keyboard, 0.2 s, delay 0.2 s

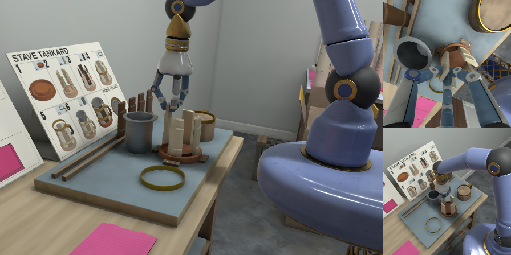R -30 260 886, -2 100 1, 95 2 -31, 4, tips 0 -18 145, 5 3 144, -5 3 144. Base. Camera 1220, 3 33 94, 100 -9 0

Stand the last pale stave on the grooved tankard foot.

> f1
